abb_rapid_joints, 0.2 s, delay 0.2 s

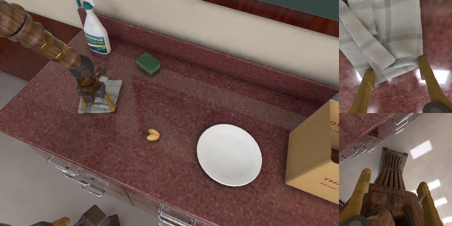R joints 154 2 58 113 -29 -57 71, 298 18 1143, 0 -1 -100, 0 -100 1, 100. L joints 133 37 -13 98 -27 -27 -129, 407 484 896, 2 -1 -100, 90 -45 2, 93. Torso joints 443. Camera 443 -20 1574, 25 47 -85, 92 -39 6
T_ROB_R: MoveAbsJ [154.2,2.1,58.1,113.1,-28.6,-57.5,71.3], vmax, fine, tool0;
T_ROB_R: g_MoveTo 100.0;
T_ROB_L: MoveAbsJ [132.5,37.4,-13.1,98.2,-27.4,-26.6,-129.1], vmax, fine, tool0;
T_ROB_L: g_MoveTo 92.6;
Set_torso [443.0];

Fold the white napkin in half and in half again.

T_ROB_R: MoveAbsJ [154.2,2.0,58.1,113.0,-28.5,-57.5,71.3], vmax, fine, tool0;
T_ROB_L: MoveAbsJ [137.7,38.4,-14.8,97.7,-27.7,-30.9,-130.5], vmax, fine, tool0;
T_ROB_L: g_MoveTo 92.3;
